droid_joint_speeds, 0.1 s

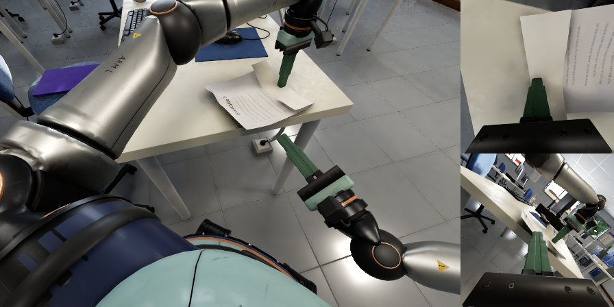R joints 84 39 -118 139 -43 -51 -103, 361 52 781, 55 83 2, 67 -46 58, 0. L joints 98 12 -89 46 -87 98 -85, 586 135 753, 1 2 -100, -87 49 0, 0. Torso joints 75. Camera 101 35 1083, 49 27 -83, 49 -87 0

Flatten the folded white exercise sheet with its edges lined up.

[-0.44, 0.33, 0.43, -0.06, -0.07, 0.29, 1.20, 1.00, 0.00, -0.01, 0.00, -0.01, 0.00, 0.00, 0.00, 1.00, 0.000]
